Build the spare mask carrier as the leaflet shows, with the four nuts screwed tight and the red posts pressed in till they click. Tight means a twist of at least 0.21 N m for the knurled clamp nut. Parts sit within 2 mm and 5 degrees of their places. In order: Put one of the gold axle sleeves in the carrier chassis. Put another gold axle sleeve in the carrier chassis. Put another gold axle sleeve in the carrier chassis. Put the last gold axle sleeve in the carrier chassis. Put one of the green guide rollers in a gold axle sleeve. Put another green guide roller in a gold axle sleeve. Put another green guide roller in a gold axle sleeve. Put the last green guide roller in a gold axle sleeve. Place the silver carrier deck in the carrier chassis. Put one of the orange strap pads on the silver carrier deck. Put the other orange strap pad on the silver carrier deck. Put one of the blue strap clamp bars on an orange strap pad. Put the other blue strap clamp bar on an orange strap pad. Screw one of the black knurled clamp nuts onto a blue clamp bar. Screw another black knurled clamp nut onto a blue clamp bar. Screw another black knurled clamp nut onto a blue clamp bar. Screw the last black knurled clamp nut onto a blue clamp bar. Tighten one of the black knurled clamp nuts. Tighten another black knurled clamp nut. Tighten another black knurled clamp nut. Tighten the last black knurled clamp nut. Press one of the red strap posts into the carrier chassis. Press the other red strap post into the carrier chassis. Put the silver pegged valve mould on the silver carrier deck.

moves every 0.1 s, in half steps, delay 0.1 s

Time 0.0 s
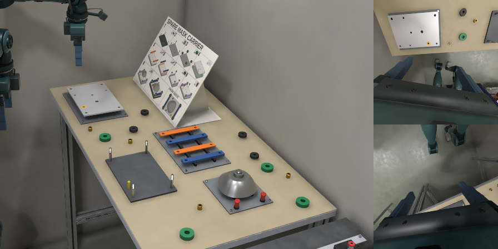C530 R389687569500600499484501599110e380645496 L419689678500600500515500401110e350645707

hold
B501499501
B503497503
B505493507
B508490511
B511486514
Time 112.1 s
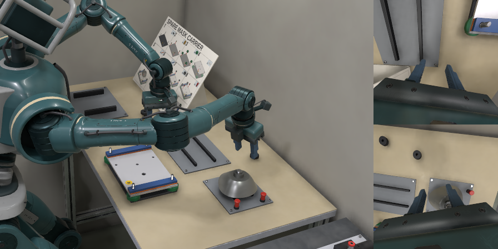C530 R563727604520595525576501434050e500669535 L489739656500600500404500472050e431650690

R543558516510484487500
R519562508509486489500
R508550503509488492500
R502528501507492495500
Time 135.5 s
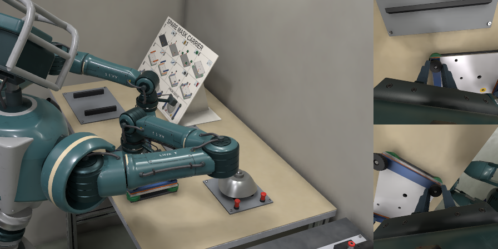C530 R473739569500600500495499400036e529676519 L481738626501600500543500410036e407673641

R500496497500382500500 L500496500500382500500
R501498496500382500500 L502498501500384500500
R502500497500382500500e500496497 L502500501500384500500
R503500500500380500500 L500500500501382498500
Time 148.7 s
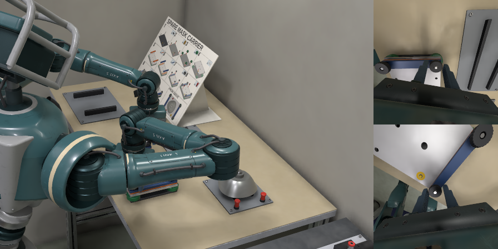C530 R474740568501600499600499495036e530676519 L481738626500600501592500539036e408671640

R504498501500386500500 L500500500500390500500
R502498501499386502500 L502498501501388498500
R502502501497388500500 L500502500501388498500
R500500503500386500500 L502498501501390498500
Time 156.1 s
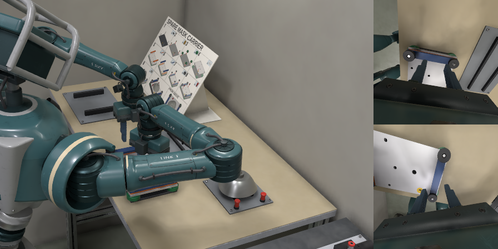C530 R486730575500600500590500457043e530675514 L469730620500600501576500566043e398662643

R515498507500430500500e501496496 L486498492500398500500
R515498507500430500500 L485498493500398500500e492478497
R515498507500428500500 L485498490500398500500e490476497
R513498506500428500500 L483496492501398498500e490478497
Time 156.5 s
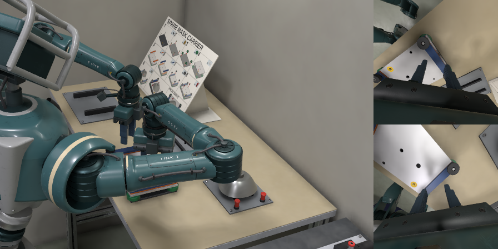C530 R488730576500600500600500502043e531675513 L466730618500600500519500598043e396658643

R515498507501428498500 L485496490500398500500e490480497
R515498507501428498500 L486498492500400500500e490480497
R515498507500428500500 L485498493500400500500e491478495
R514498508500430500500 L485498493500402500500e492476494
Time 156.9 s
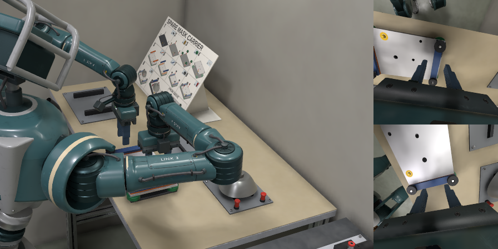C530 R492729578500600500581500559043e531675513 L462729616500600500439500579043e394653642

R514498508500430500500 L486496492501404498500
R515498507500430500500 L485498490500408500500
R513498506500432500500 L483498492500412500500
R515498507500434500500 L485498493500414500500
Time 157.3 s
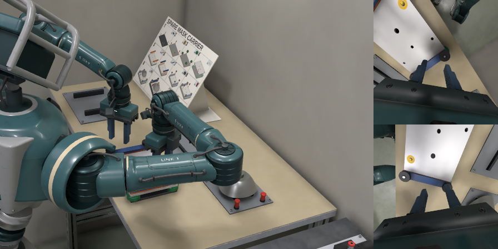C530 R495729579500600500547500588043e531676513 L459729615500600500404500529043e392648641

R515498507500436500500 L486496492500416500500
R515498507500438500500 L486496492500422500500
R513498506500438500500 L486498492500426500500e496472486
R513498506500440500500 L485498490500428500500
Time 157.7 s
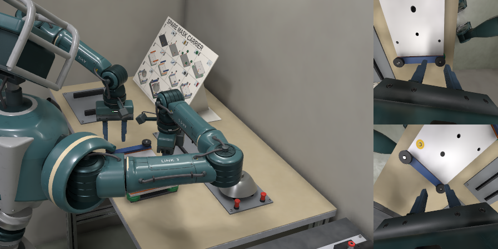C530 R498729581500600500501500600043e531677513 L456728613500600500405500469043e391643639

R515498507500444500500e500496500 L488498493500446500500
R515498507500446500500e500496500 L494500498500476500500
R515498507500448500500e499494502 L499500502500494500500
R515500507500452500500e500500500 L500500500
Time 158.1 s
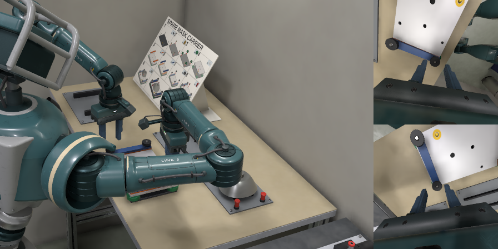C530 R501728582499600500459500591043e531676512 L454728612500600500419500441043e390641637

R511498506501464498500
R505498504501482498500
hold
hold
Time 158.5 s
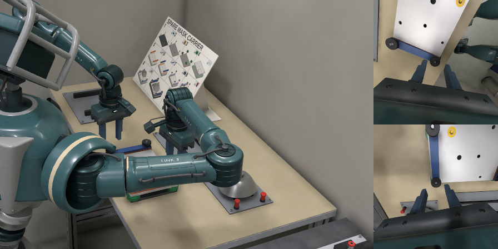C530 R503728583500600500441500580043e531676513 L454728612500600500419500441043e390641637

R498522499 L498522503
R496544499 L497542508
R497550500498500499500 L497546508
R499542502 L499538504
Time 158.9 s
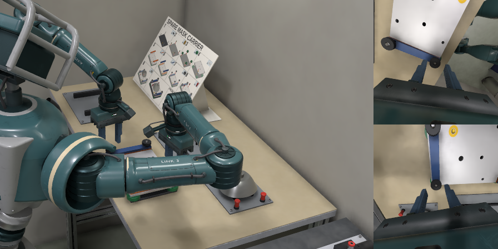C530 R502734583500600500441500581043e531679513 L453734613500600500419500441043e392644639

R500524500 L500522500
R500508500 L500508500
hold
hold
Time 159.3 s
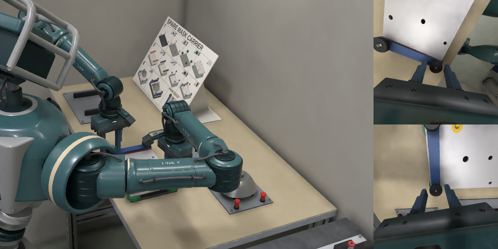C530 R502738583500600500441500581043e531681513 L453738613500600500419500441043e393645639

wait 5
R502502501500540500460 L500502500500548500460
R502502501500580500460 L500502500500596500460
R500502500499594502460 L498502499499612502460
R500500500502594501468e500498500 L500502500499614502500
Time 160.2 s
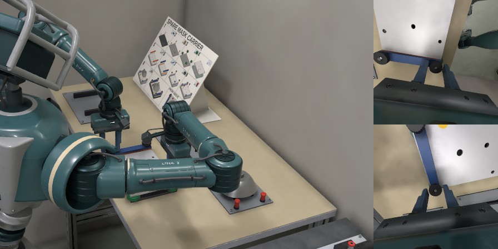C530 R503739583500600499483501599028e531682513 L453738613500600500400500493029e392649641

R499500502502594501500 L500502500500614500500
R498500503502596501500 L500502500500614500500e497516508
R499502504502596501500 L500502500499614502500
R498502506503594500500 L500502500499616502500
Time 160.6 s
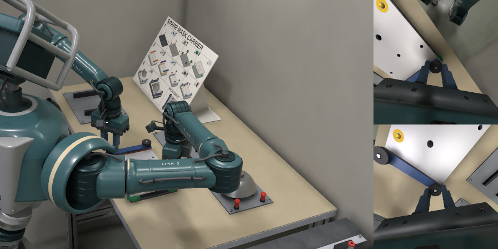C530 R502739582499600499552501586028e531682513 L453738613500600500429500570029e391653644

R499502507503596500500 L500502500500616500500
R499502507503596500500 L500502500500614500500e498514506
R501502508503596500500 L500502500499614502500
R503502510503596500500e499496504 L500502500499616502500
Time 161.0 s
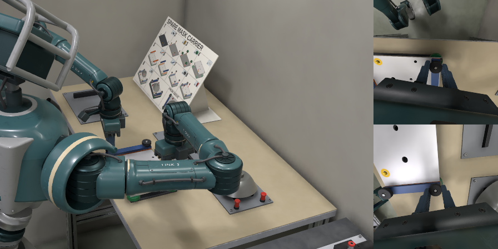C530 R502739582499600499592501539028e531682513 L453738613500600500496500600029e390657645

R503502510503594500500 L500502500499614502500
R504502511501596498500 L500502500499614502500
R506502512502596497500 L500502500499614502500e498510503
R507502511504596498500 L500502500499614502500
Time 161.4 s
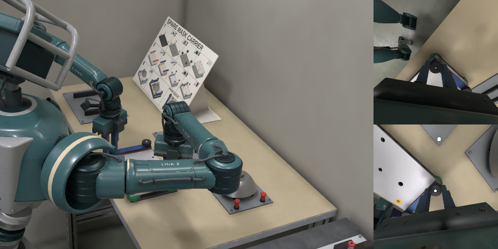C530 R501739582499600499592501462028e531682513 L453738613500600500579500561029e389660646

R508502509504596498500 L498502499499616502500
R508502509502596497500 L498502499499614502500e496510505
R509502507502596497500 L498504499500614503500
R509502507502596497500 L498504499500614503500
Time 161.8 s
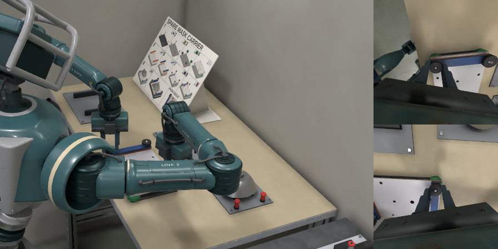C530 R501739582499600500553500415028e531683513 L453738613501600500600499491029e389663647

R511502506501596496500e500494500 L498504499499616502500e498510503
R512502504501596496500 L498504499500614503500
R512502504500596497500 L498504499500614503500
R512502501500596497500 L498504499499614504500
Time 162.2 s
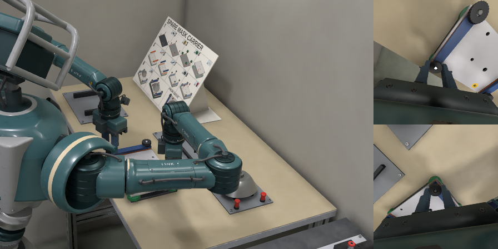C530 R501739583499600500485500401028e531683513 L453738613501600500558500419029e388665648

R512502501500596497500 L498504499500616503500e503506500
R511502499500590497500 L498504499500608503500
R511502499500556497500 L498504499500566503500
R510502497 L498504499499524502500
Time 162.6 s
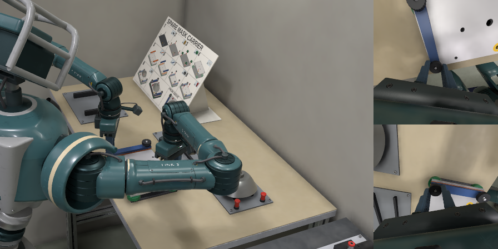C530 R501739584499600501428500431028e531683513 L453738613501600500483500402029e388666648

R510502497500504497500
hold
hold
R510500497500452497510 L498502499500450500510
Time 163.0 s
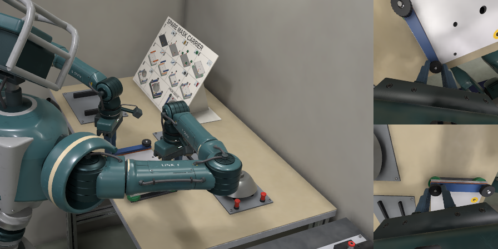C530 R501739584499600501425500434028e531683513 L453738613501600500478500403029e388666648

R510500497500402497508e500490500 L498500499500402500507
R510500497500382497500 L502500501500382500500e502486497
R501500498500380497500 L502500501500382500500
R498500499500382497500 L499498502500384500500
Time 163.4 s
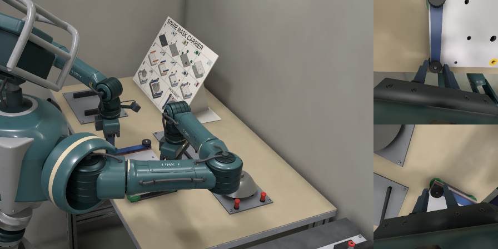C530 R503739583500600500483500401036e531682513 L453738613500600500544500410036e389664648

R500502500500380500500 L500500500500382500500e502488497
R500500500500382500500 L500500500500384500500
R500500500500382500500 L500500500500384500500
R500500500500380500500 L500500500500382500500e500488497
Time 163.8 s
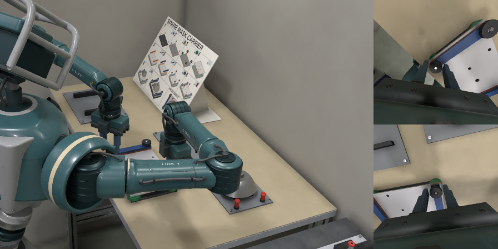C530 R502739583500600501566501425036e531682513 L453738613500600500597500476036e389663647

R500500500500382500500 L500500500501384498500
R500500500500380500500 L501500498501382498500
R500500500500382500500e500494503 L500500500500384500500e505484494
R500500500500382500500 L499500502500382500500
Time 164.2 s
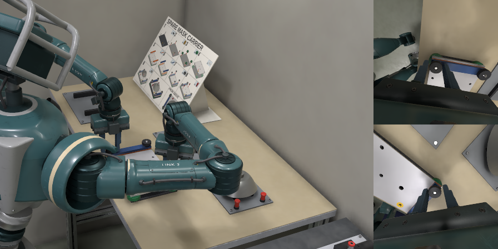C530 R502739583499600500600501504036e531682513 L453738613500600500580500559036e390660646

R500500500501382498500 L500498500501384498500
R500500500501382498500 L500500500501384498500
R500500500500380500500 L500500500500382500500e506484492
R500500500498382499500 L500500500500382500500
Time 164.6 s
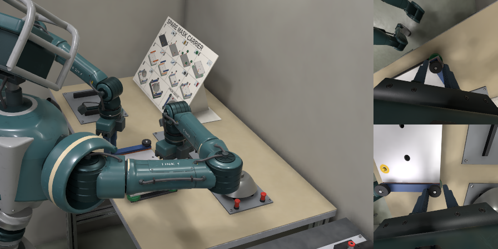C530 R502739583500600500560500580036e531682513 L453738613500600500506500600036e390656645

R500500500498382499500e500490503 L500500500500382500500
R500500500500382500500 L500500500501384498500
R500500500500382500500 L500500500501384498500e506478489
R500500500500380500500 L500498500500384500500
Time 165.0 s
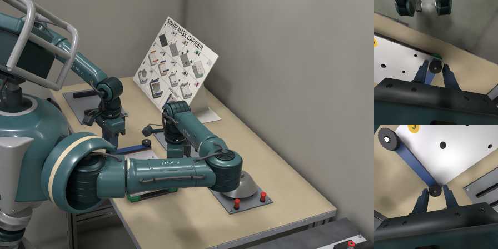C530 R502739583500600500476500597036e531681513 L453738613500600500427500569036e391652643

R500500500500380500500 L500500500500384500500
R500500500498382499500 L500500500500382500500
R500500500498382499500 L501500498500384500500e506474487
R500500500500382500500 L502500501501384498500
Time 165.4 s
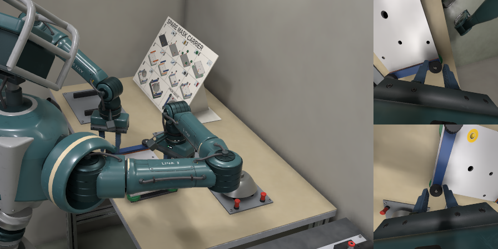C530 R502739583500600499410501543036e531681514 L453738613500600500401500488036e392648641

R500500500500390500500 L500500500501392498500
R500500500500432500500e501494498 L500498500500432500500
R500500500500474500500 L500498500500474500500
L500500500
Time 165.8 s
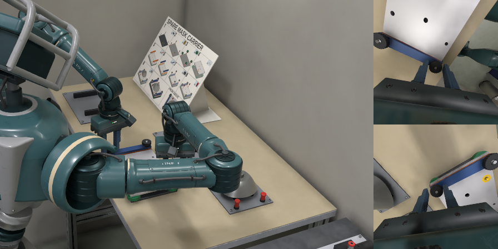C530 R502739583500600500402500481036e531680513 L453738613500600500427500432036e393645639

hold
R500500500
hold
R500500500500526500464 L500500500499526502464
R500500500500574500500 L500500500499572502500
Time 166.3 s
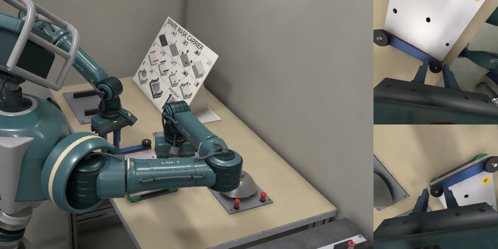C530 R502739583500600500401500488035e531681513 L453738613500600500422500437032e393645639

R500500500500606500500 L500502500500606500500
R504500501500618500500 L500502500500616500500
R504500501500620500500 L500502500500618500500e493520512
R504500501501620498500 L500502500500616500500
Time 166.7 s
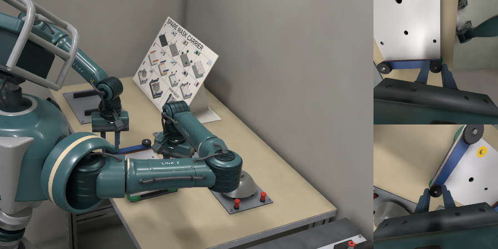C530 R502739583500600499417500556029e531681513 L453738613500600500400500504029e392650642

R504500501501620498500e500494503 L500502500499616502500
R504500501500620500500 L500502500499618502500
R504500501500620500500 L500502500499618502500e497516508
R504500501500622500500 L500502500500618500500
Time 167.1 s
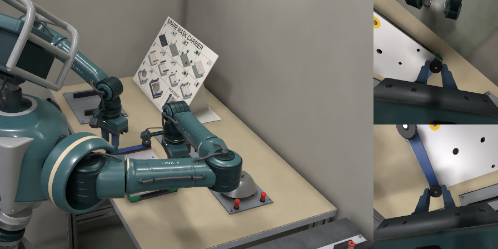C530 R502739583499600499491500600029e531681513 L453738613500600500439500579029e391655644

R504500501500620500500 L500502500500616500500
R504500501500620500500 L500502500500616500500
R504500501500620500500 L500502500500616500500e499512504
R503500502500620500500 L500502500500618503500
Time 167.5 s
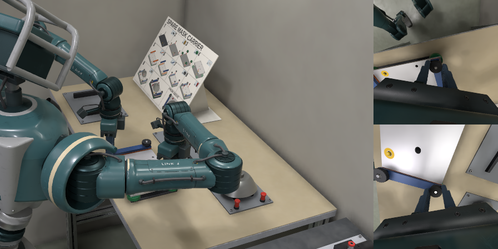C530 R502739583499600500571501570029e531682513 L453738613500600500521500598029e390658646

R503502502500620500500 L500502500500618503500
R503502502500620500500 L500502500500616500500
R504502501500620500500e500496500 L500502500498618499500e493512505
R504502501500620500500 L500502500499618502500
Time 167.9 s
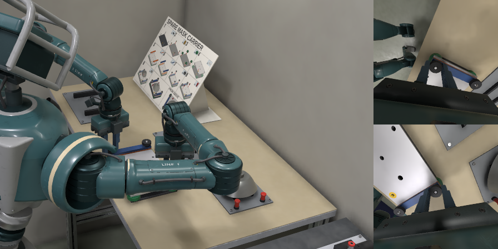C530 R502739583499600500599501488029e531682513 L453738613500600500589500546029e389661647

R504502501500620500500 L500502500499616502500
R503502502500620500500 L500502500499616502500
R503502502500620500500 L500502500499616502500e498508503
R504502501500620500500 L500502500502618501500
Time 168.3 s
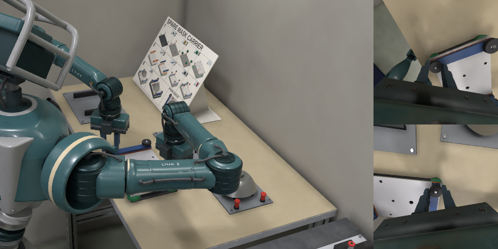C530 R502739583500600500554500416029e531682513 L453738613501600500592499462029e389664648

R504502501500620500500 L500502500502618501500
R504502501500620500500e500498500 L500502500499616502500e498510503
R504502501501620498500 L498502499499618502500
R504502501500620500500 L498502499500618503500
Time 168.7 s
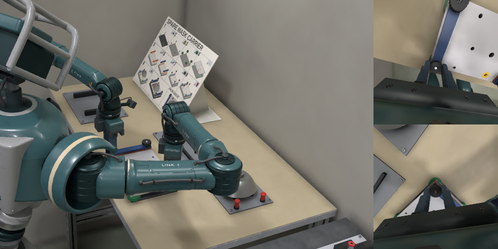C530 R502739583500600500469500405029e531683513 L453738613501600500530500404029e388666648

R504502501500594500500 L498502499500590503500e503502500
R504502501501548498500 L500502500500544500500
L500502500500512500500
hold
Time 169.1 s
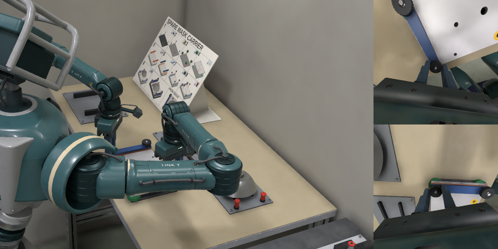C530 R502739583500600500425500434029e531683513 L453738613501600500478500403029e388666648

hold
R504500501498452499510 L500502500500452500510
R504500501500402497507 L500500500500402500507
R503500502501382498500 L500500500500384500500e502490497
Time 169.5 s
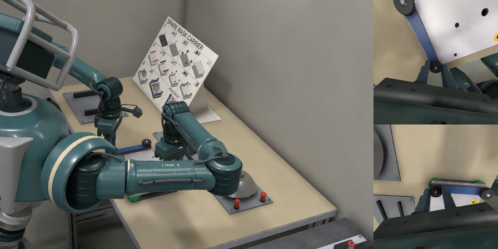C530 R502739583500600500442500418034e531683513 L453739613500600500502500400036e388666648

R502500501500380500500e500494500 L500498500500384500500
R500500500500380500500 L500498500500382500500
R500500500500382500500 L500500500500382500500
R500500500500382500500 L500502500501382498500
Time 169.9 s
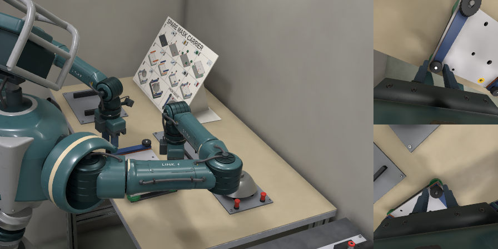C530 R502739583500600500527500404036e531683513 L453738613500600500578500437036e389664648

R500500500500382500500e500494500 L500500500501384498500e504488495
R500500500500380500500 L500500500500384500500
R500500500500380500500 L500500500500382500500e505484494
R500500500500382500500 L500500500500382500500
